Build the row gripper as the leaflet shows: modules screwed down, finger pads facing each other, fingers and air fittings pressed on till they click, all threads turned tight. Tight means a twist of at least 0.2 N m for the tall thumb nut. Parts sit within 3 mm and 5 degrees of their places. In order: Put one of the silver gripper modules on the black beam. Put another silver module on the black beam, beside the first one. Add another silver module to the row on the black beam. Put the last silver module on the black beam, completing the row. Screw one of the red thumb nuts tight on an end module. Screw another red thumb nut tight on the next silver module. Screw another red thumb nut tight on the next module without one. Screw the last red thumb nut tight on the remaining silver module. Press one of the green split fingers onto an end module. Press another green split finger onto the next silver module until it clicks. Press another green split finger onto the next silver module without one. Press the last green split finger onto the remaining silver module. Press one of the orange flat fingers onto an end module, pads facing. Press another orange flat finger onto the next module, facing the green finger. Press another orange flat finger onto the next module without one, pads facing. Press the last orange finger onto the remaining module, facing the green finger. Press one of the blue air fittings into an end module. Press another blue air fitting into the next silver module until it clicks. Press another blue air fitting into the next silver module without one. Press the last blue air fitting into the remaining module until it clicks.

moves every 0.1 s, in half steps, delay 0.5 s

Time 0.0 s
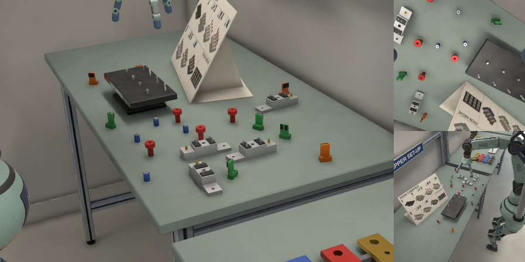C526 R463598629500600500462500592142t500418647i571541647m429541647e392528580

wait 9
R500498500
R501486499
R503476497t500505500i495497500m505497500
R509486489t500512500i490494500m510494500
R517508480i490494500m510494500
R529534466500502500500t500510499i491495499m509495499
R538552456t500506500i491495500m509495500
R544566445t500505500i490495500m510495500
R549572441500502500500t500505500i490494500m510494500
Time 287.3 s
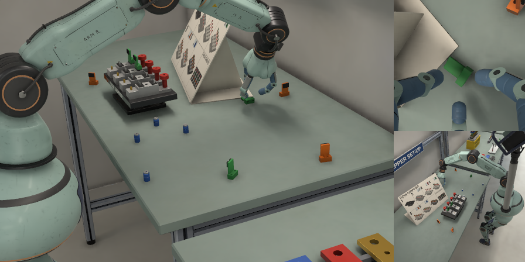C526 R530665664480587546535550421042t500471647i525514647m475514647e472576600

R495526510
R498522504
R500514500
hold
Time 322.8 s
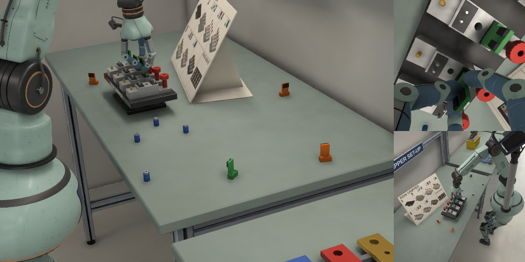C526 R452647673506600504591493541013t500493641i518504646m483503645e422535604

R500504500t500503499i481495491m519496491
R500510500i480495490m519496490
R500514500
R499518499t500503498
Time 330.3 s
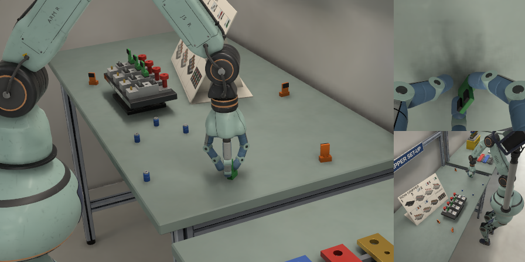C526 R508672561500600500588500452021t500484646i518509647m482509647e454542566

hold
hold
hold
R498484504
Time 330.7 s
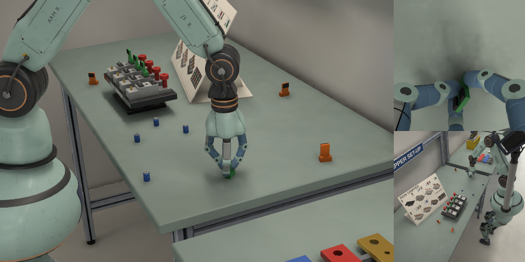C526 R508672561500600500588500452013t500493641i517504646m482504646e454542566

R495470510500498500500
R484470530500492500500
R473478551501486499500
R465478572500480497500
R457476584500476497500
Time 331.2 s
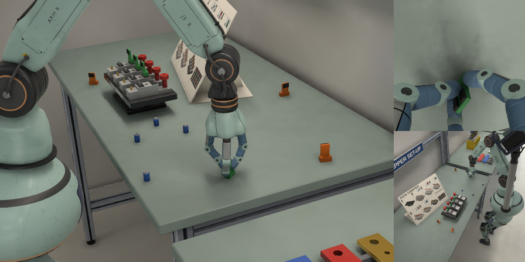C526 R508672562500600500588500452013t500493641i517504646m482503646e453541566

R452476591501476499500
R454476589501476499500
R454476589501474499500
R452474591503474500500
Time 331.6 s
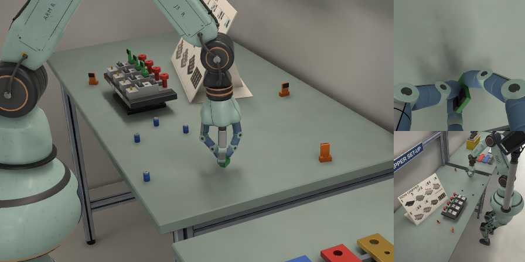C526 R504666570501600500591499458013t500493641i517504646m482503646e446537570

R453474592503476500500
R453476592501476499500
R452476591501474499500
R452476591501474499500
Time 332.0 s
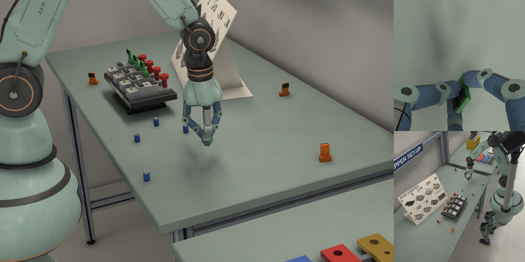C526 R494660589503600500597497476013t500493641i517504646m482503646e436532576

R453474592501474499500
R455476591500476500500
R453476592500476500500
R453476592501476499500
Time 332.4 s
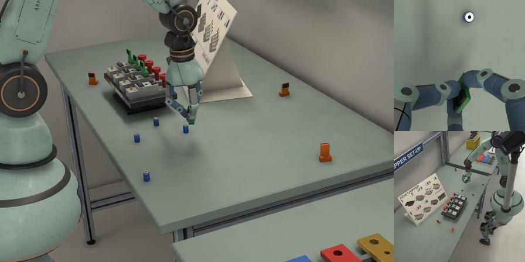C526 R484655608504600501600496495013t500493641i517504646m482503646e428529580

R452476591501474499500
R454476589501474499500
R457478584501476499500
R462482574501480499500
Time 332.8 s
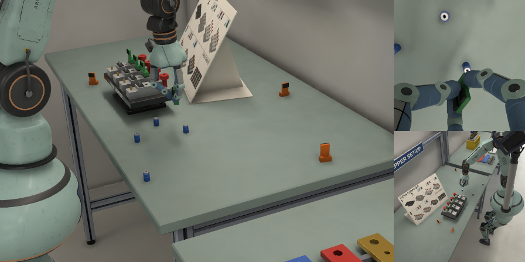C526 R474650628505600501599495513013t500493641i517504646m482503646e424528584

R473494554500486500500
R484504533501490501500
R494506514
hold
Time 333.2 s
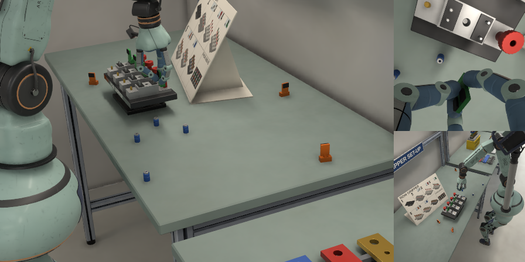C526 R463644647507600503594492532013t500493641i517504646m482503646e421529589

hold
hold
R500504500
R500510500
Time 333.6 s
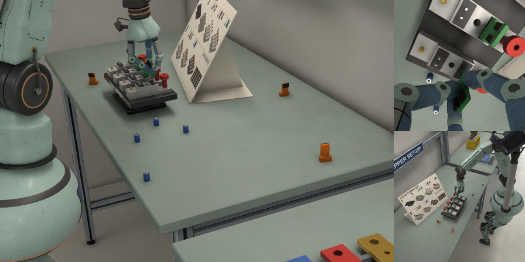C526 R458643658507600503591492541013t500493641i517504646m482503646e421530593

R501512499
R501512499501500499500
R500510500
R500510500
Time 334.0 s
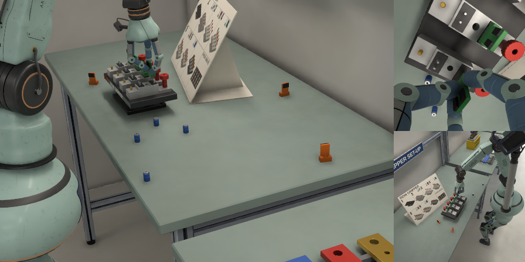C526 R458643658507600504591492541013t500493641i517504646m482503646e421530593

R500512500
R500510500
R500506500
hold
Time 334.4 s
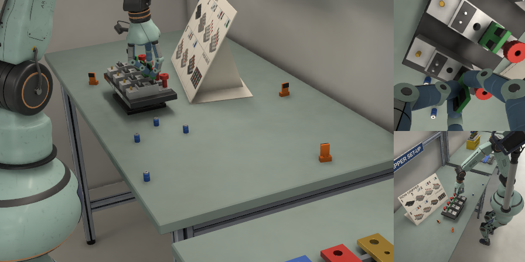C526 R458646657507600504591492541013t500493641i517504646m482503646e422531594

hold
Rt500502499i481496491m519496491
R500506500i480495490m520496490
R500512500
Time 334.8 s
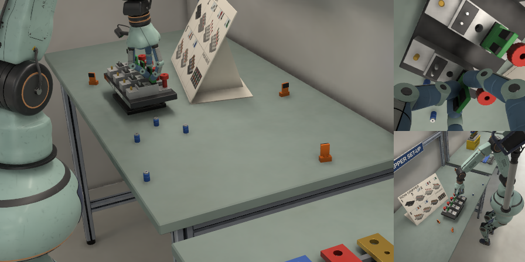C526 R458648658507600505591492541013t500493641i517504646m482503646e422531595

R500516500m520496490
R500518500
hold
R499516499
R499518499
hold
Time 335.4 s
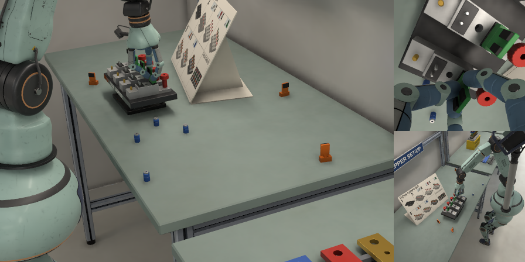C526 R458648658508600505591491541013t500493641i517503645m482503645e423531595

hold
R500502500
hold
R500500500t500502499
R499496499
R500492500
